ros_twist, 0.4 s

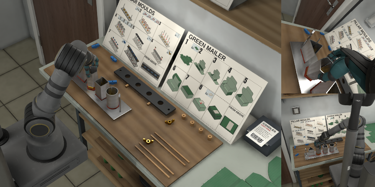R 430 220 114, 0 -2 -100, 88 47 -1, 46, tips 13 9 105, 20 68 106, 6 68 105. Base. Camera -308 -939 1349, 47 53 -71, 75 -66 1

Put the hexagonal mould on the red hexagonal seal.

twist: {linear: {x: -0.002, y: 0.000, z: -0.020}, angular: {x: 0.00, y: 0.00, z: 0.00}}
gripper: {position: 0.031}
thumb: {thumb_x: 0.000, thumb_y: 0.000, thumb_z: 0.000}
index: {index_x: 0.000, index_y: 0.000, index_z: 0.000}
middle: {middle_x: 0.000, middle_y: 0.000, middle_z: 0.000}
cmd_vel: {linear: {x: 0.000, y: 0.000}, angular: {z: 0.000}}
